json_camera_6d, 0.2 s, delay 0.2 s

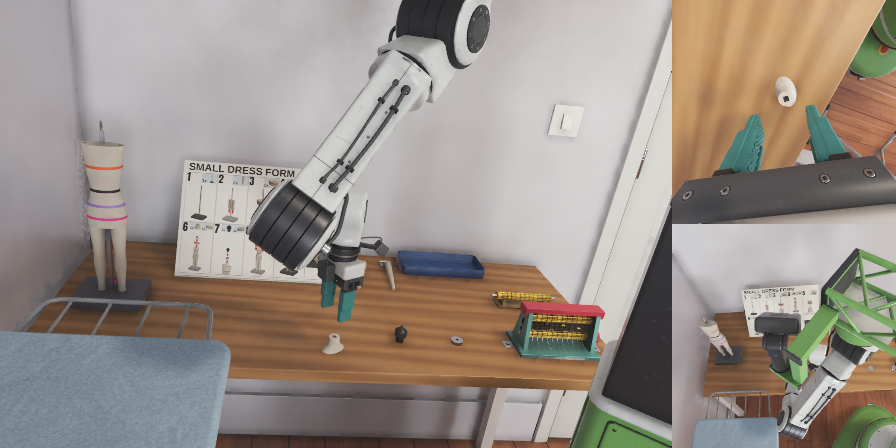R -1 175 1102, -11 92 38, 57 37 -73, 50. Base. Camera 683, 10 -92 -38
{"arm": {"position": [-0.001, 0.175, 1.102], "rotation": [0.815, -0.141, 0.562, 0.570, 0.373, -0.732], "gripper": 0.050}, "base": [0.000, 0.000, 0.000]}

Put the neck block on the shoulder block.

{"arm": {"position": [0.003, 0.180, 1.102], "rotation": [0.807, -0.146, 0.572, 0.581, 0.371, -0.725], "gripper": 0.050}, "base": [0.000, 0.000, 0.000]}
